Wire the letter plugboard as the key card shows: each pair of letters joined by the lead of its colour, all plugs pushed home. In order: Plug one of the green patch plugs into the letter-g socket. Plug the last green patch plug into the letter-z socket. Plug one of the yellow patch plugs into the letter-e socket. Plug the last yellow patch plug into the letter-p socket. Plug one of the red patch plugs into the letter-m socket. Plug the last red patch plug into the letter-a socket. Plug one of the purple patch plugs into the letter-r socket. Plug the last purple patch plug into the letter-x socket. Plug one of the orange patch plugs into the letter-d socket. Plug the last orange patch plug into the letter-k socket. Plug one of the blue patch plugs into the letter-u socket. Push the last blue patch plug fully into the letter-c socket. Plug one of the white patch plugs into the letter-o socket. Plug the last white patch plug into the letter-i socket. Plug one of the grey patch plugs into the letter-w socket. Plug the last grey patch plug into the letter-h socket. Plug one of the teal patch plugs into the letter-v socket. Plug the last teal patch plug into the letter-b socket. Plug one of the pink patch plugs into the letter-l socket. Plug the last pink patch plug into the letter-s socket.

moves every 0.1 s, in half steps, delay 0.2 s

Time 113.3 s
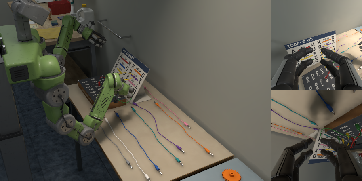C529 R490717637525569568406500535021t518482647i518519646m482518647r482481646e436730556 L448674731583555498498500400021t518519647i518482647m482482646r482519646e381683670

B518527502
B523535502
B524536502
B519528502
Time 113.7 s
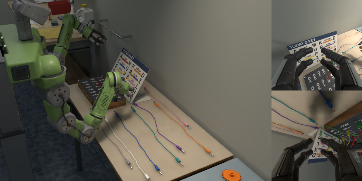C529 R491717645525568569406499535021t518482647i518519646m482518647r482481646e438730568 L449672738583555499498501400021t518519647i518482647m482482646r482519646e382683682

B510515501
hold
hold
hold
